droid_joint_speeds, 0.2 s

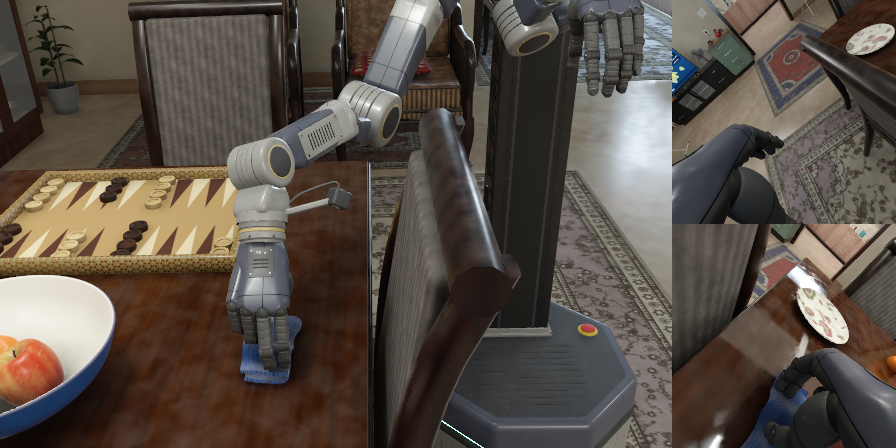R joints 39 49 -16 43 32 -60 -35, 622 -471 766, 0 0 -100, 100 3 0, 35, tips 15 22 124, 24 72 125, 6 72 125, -10 41 63, -21 39 58. L joints -84 72 48 100 -73 -96 -2, 424 -61 1057, 0 0 -100, -100 0 0, 96, tips 15 12 123, 21 -106 124, 4 -106 125, -13 -107 122, -28 -104 102. Torso joints 536. Camera 1323 -343 1316, -88 -6 -47, -4 100 -5

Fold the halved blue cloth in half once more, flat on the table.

[0.00, 0.00, 0.00, 0.00, 0.00, 0.00, 0.00, 0.52, -0.002, -0.011, 0.001, 0.001, 0.006, 0.000, 0.000, 0.005, 0.001, 0.000, 0.000, 0.010, 0.000, 0.000, 0.000, 0.00, 0.00, 0.00, 0.00, 0.00, 0.00, 0.00, 0.00, 0.000, 0.000, 0.000, 0.000, 0.000, 0.000, 0.000, 0.000, 0.000, 0.000, 0.000, 0.000, 0.000, 0.000, 0.000, 0.000]
